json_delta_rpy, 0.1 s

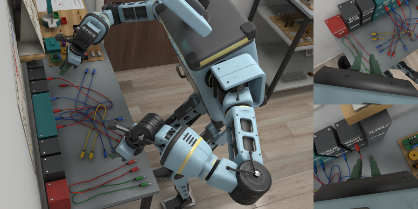R 562 -237 108, 50 -8 -86, -17 -99 0, 23. L 470 277 182, 36 -33 -87, -68 -74 0, 23. Base. Camera 668 899 1110, -32 -62 -72, -94 33 13

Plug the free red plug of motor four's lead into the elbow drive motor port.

{"right": {"position": {"x": 0.0, "y": -2.9, "z": -13.2}, "rotation": {"roll": -0.2, "pitch": 0.0, "yaw": -0.4}}}
